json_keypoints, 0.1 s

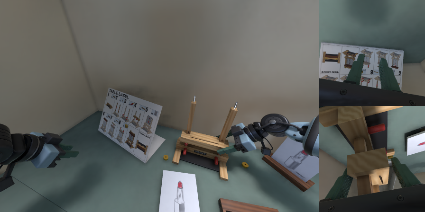R 572 -277 126, 23 63 -74, -94 34 0, 74. L 492 326 185, 55 -16 -82, 51 84 18, 30. Base. Camera 221 0 544, 86 0 -52, 0 -100 0
{"right": {"points": [544.5, -352.9, 215.3, 616.1, -293.4, 126.2, 527.9, -261.1, 126.5]}, "left": {"points": [425.8, 345.1, 283.0, 504.7, 346.7, 189.2, 479.3, 305.0, 180.3]}, "base": [0.0, 0.0, 0.000]}

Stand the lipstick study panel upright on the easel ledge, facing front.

{"right": {"points": [541.0, -362.3, 225.9, 612.5, -302.7, 136.8, 524.4, -270.3, 137.1]}, "left": {"points": [425.8, 345.1, 283.0, 504.7, 346.7, 189.3, 479.3, 305.0, 180.3]}, "base": [-0.2, 0.0, 0.000]}
